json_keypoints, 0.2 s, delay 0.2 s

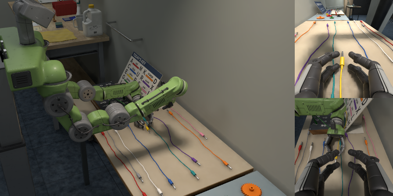R 626 -65 172, 2 65 -76, 100 -3 0, 21, tips 18 -19 147, 18 18 147, -18 18 146, -18 -19 146. L 578 0 32, -12 -89 -44, -99 13 0, 21, tips 18 19 146, 18 -18 147, -18 -19 147, -18 19 146. Base. Camera -111 -1356 1051, 40 78 -49, 89 -45 1
{"right": {"points": [624.1, -143.5, 263.1, 605.8, -64.3, 172.4, 647.0, -65.5, 172.4], "thumb": [18.4, -18.8, 146.7], "index": [18.4, 18.5, 146.9], "middle": [-18.4, 18.4, 146.4], "ring": [-18.4, -19.0, 146.3]}, "left": {"points": [592.4, 106.6, 84.5, 557.7, 2.5, 31.8, 598.4, -3.0, 31.8], "thumb": [18.4, 18.7, 146.5], "index": [18.4, -18.5, 146.7], "middle": [-18.4, -19.1, 147.0], "ring": [-18.4, 18.9, 146.4]}, "base": [0.0, 0.0, 0.000]}

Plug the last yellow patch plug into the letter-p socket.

{"right": {"points": [623.7, -143.5, 263.2, 605.5, -64.3, 172.5, 646.7, -65.5, 172.5], "thumb": [18.4, -18.9, 146.7], "index": [18.4, 18.5, 146.8], "middle": [-18.4, 18.2, 146.3], "ring": [-18.4, -19.6, 146.7]}, "left": {"points": [594.8, 106.4, 77.9, 559.8, 2.4, 25.0, 600.6, -3.1, 25.0], "middle": [-18.4, -18.0, 147.0], "ring": [-18.4, 19.4, 146.5]}, "base": [-0.1, 0.0, 0.000]}
